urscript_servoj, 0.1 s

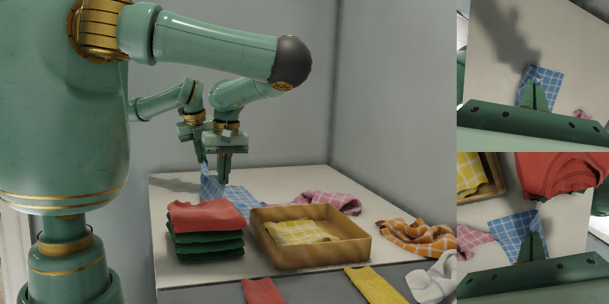R joints 84 43 -106 120 96 -84 37, 358 -154 905, -2 6 -100, -93 37 4, 3. L joints 46 13 -62 104 83 -139 8, 423 48 907, 22 7 -97, 92 -35 18, 2. Torso joints 380. Base. Camera -233 -977 1222, 58 78 -24, 81 -59 1
servoj([1.4585, 0.7436, -1.8555, 2.0952, 1.6708, -1.4673, 0.6486]) # right
rq_move(248) # right
servoj([0.7997, 0.2345, -1.0810, 1.8218, 1.4506, -2.4212, 0.1473]) # left
rq_move(249) # left
set_torso([0.380])
set_base([0.000, 0.000, 0.0000])

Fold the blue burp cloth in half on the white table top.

servoj([1.4551, 0.7517, -1.8339, 1.9963, 1.7202, -1.4514, 0.5253]) # right
rq_move(241) # right
servoj([0.8096, 0.2014, -1.0568, 1.7329, 1.3140, -2.2761, -0.0099]) # left
rq_move(255) # left
set_base([0.000, 0.000, -0.0002])
